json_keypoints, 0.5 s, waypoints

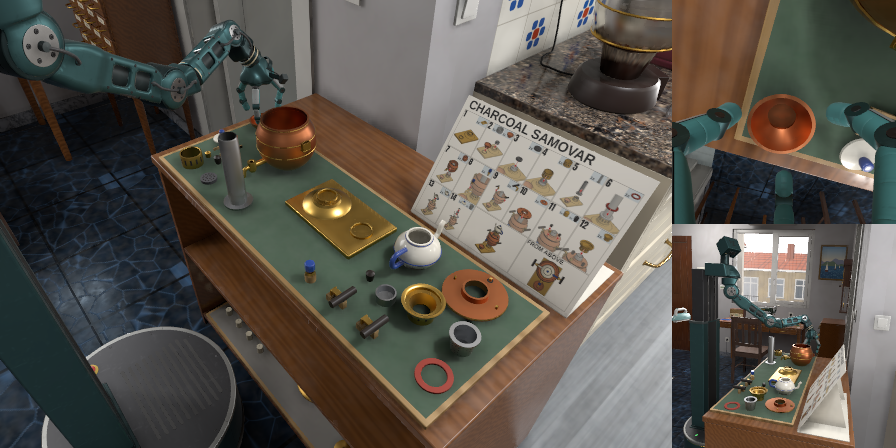R 632 234 76, 0 0 -100, -98 18 0, 87, tips 0 -52 153, 45 26 153, -45 26 153. Base. Camera -19 -886 778, 48 57 -67, 77 -64 0
{"arm": {"points": [632.0, 233.7, 195.7, 685.0, 224.5, 75.8, 579.5, 243.6, 75.6], "thumb": [0.0, -52.1, 152.8], "index": [44.9, 25.9, 152.8], "middle": [-44.9, 25.9, 152.8]}, "base": [0.0, 0.0, 0.000]}

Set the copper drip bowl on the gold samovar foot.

{"arm": {"points": [635.1, 235.7, 168.2, 688.4, 226.4, 48.3, 582.1, 245.7, 48.2], "index": [44.9, 26.5, 152.8], "middle": [-44.9, 26.5, 152.8]}}
